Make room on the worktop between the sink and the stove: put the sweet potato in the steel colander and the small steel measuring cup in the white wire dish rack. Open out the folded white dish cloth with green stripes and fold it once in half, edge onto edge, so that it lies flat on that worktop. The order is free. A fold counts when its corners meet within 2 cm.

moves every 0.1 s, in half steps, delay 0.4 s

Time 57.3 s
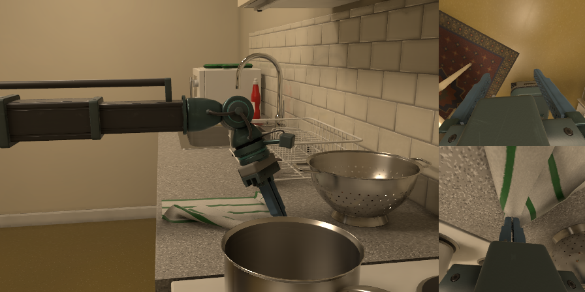C513 R531587442539590481558492581002e485530450 L230593603500600500599500514080e233530578

hold
hold
hold
hold
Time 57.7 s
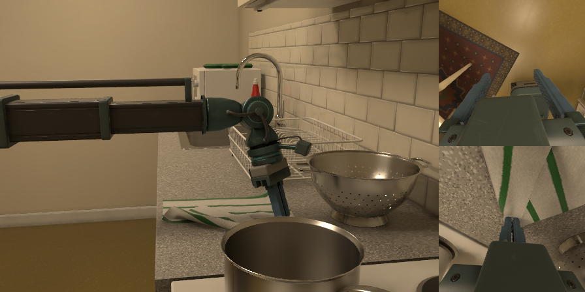C513 R531590441525595481560500580002e491530450 L230593603500600500599500514080e233530578

hold
hold
R498498498500500500514
R498498498500500500528
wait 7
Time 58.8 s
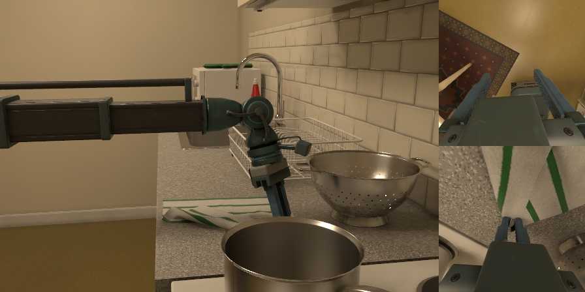C513 R531590441525595481560500580019e491530450 L230593603500600500599500514080e233530578

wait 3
R497496496
hold
R497496496
hold
hold
R498492498 L498492498
R498478498e500480500 L498478498e500480498
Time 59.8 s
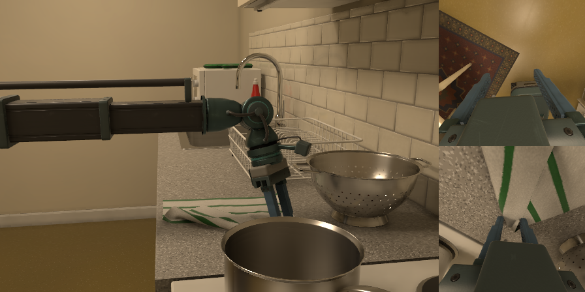C513 R531590441525595481560500580030e491530450 L230593603500600500599500514080e233530578

R498462498e500466500 L498462498e500466498
R498452498e500456500 L498454498e500456498
R498456498e500460500 L498458498e500460498
R498472498e500474500 L498472498e500474498
hold
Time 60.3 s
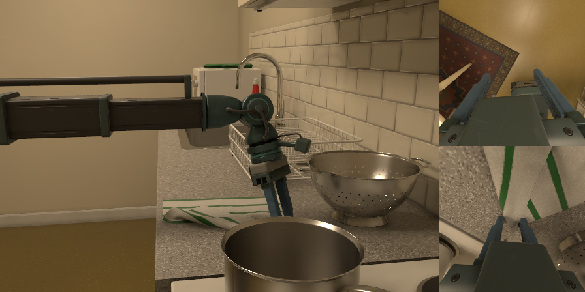C513 R531587441525595481560500580030e491529450 L230590603500600500599500514080e233529578

hold
R500498498
hold
hold
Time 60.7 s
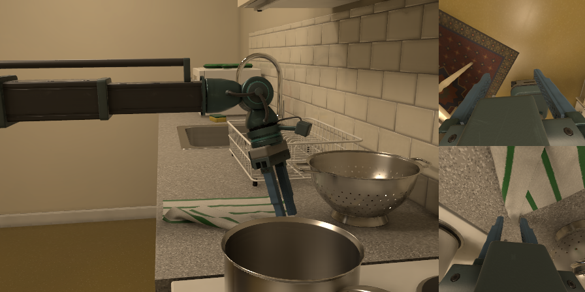C513 R531580441525595481560500580030e491521450 L230583603500600500599500514080e233521578

R489498506506516497497
R480498515511536494497
R471498522515552492500
R467498526517562492500
R463498529519568489500
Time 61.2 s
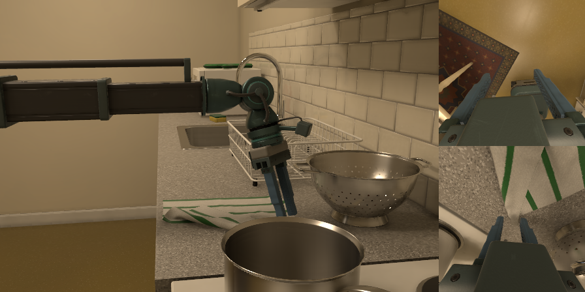C513 R531581441525595481560500580030e491521450 L230584603500600500599500514080e233521578

R464500531519570489500
R463500529519570491500
R465500529519570491500
R463500529519570491500
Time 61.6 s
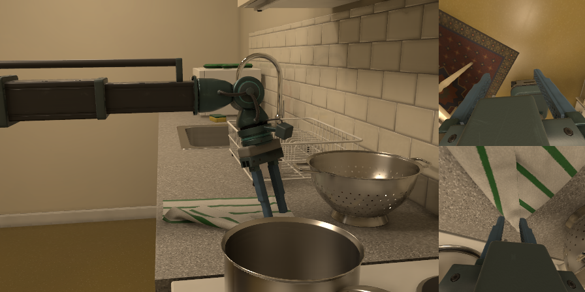C513 R526581445523596482583490554027e487521453 L230584603500600500599500514080e233521578

R463498529517570492500
R463498529517570492500
R465500529517570492500
R463500527517570494500
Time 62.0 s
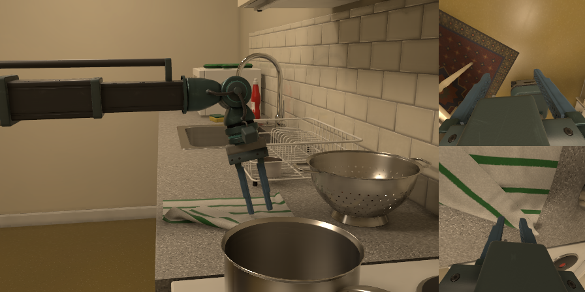C513 R518582453521596484598478498027e481521457 L230584603500600500599500514080e233521578

R463500529517570494500
R464498531515570494500
R465498529515570494500
R465498529515572494500
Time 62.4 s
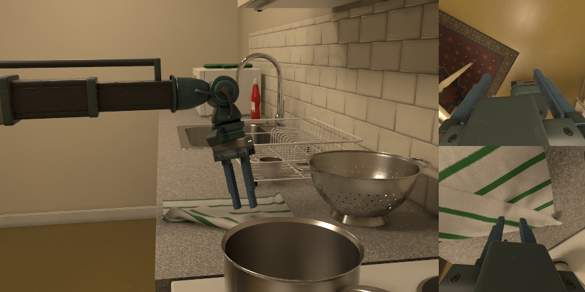C513 R511582459519597485582476449027e475521462 L230584603500600500599500514080e233521578

R463498527515572494500
R463498527513570494500
R463498529513570494500
R466498531513572494500
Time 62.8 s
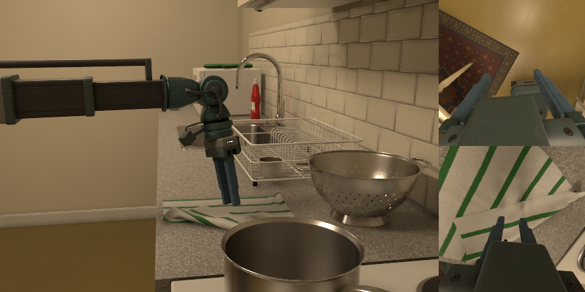C513 R504582466517598487545481413027e470521466 L230584603500600500599500514080e233521578

R465498529514572496500
R463498529514572496500
R465498527512570496500
R471498522510556497500
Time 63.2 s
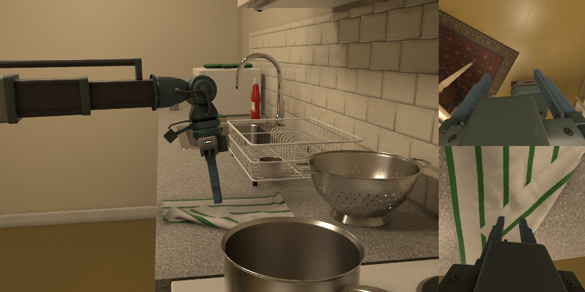C513 R497583471515598488501488401027e464521471 L230584603500600500599500514080e233521578

R480498517508540497500
R489498508504522497500
R496498501502508500500
hold
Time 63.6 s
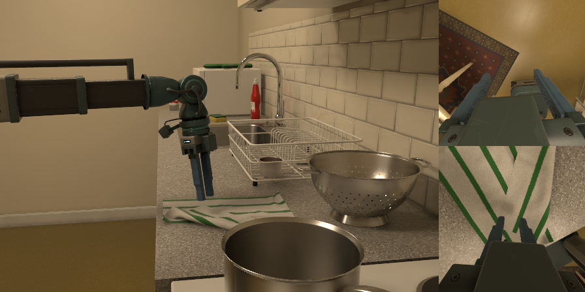C513 R490583478512599490451497413027e459521475 L230584603500600500599500514080e233521578

R497498496500500500500
R498496498
R495496505
R493498511
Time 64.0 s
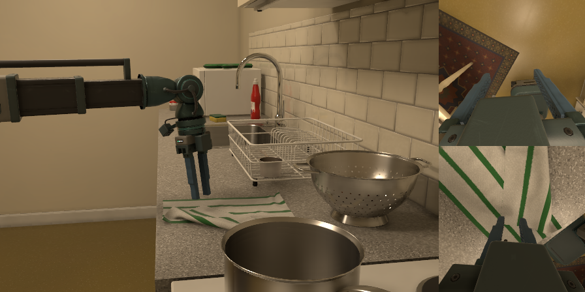C513 R487583480512599491436500424027e457521477 L230584603500600500599500514080e233521578

hold
R496498503
hold
hold
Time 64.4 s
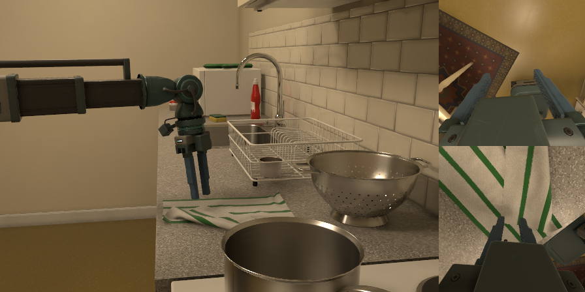C513 R487583481512599490436500424027e456521477 L230584603500600500599500514080e233521578

R500498498 L500498498
R500508498e502510500 L500508498e500510498
R500522498e500526500 L500522498e500526498
R498534498e500536500 L498534498e500536498
R498534498e500536500 L498534498e500536498
R498522498e500524500 L498522498e500524498
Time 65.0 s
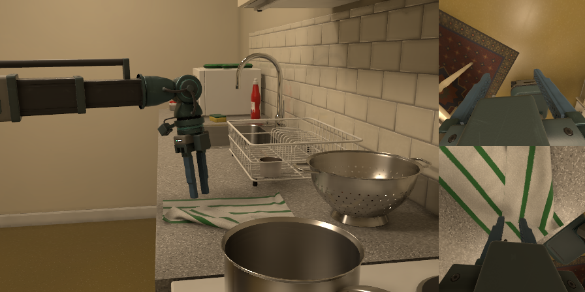C513 R486583482512599490436500424027e456521478 L230584603500600500599500514080e233521578

hold
hold
hold
hold
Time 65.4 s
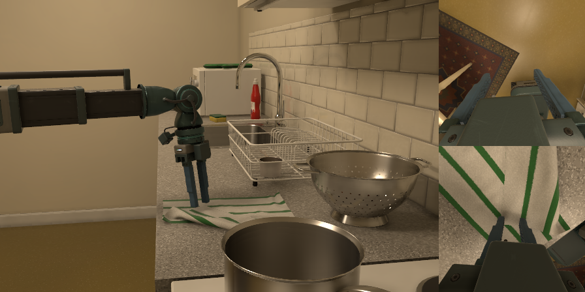C513 R486589482512599490436500424027e456527478 L230590603500600500599500514080e233527578

hold
R500498498500500500490
R500498498500500500490
R500498498500500500490
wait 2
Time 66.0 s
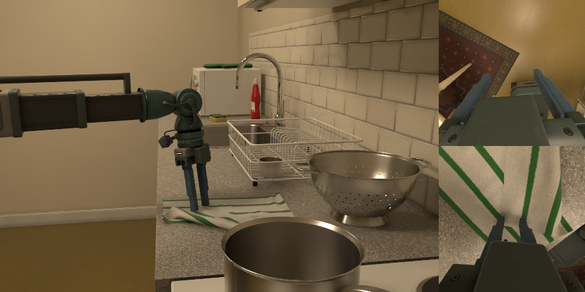C513 R486591482512599490436500424027e456528478 L230591603500600500599500514080e233528578

R498496498500500500491
R498496498500500500491
R500498498500500500491
hold
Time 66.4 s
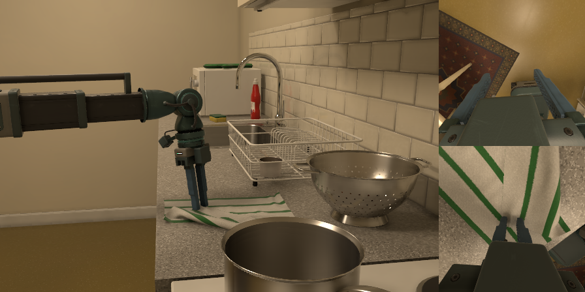C513 R486591482511599490436500424017e456528478 L230591603500600500599500514080e233528578

hold
hold
R498496498500500500495
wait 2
R497490494490500487500
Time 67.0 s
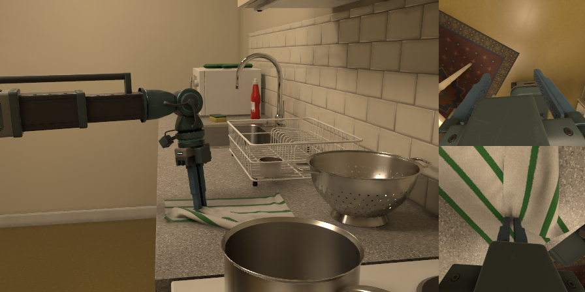C513 R486591482511599490436500424006e456528478 L230591603500600500599500514080e233528578

R497480490478500473500
R494470489474500467500
R497466490476500469500
R497476494485500480500
R499488496
hold
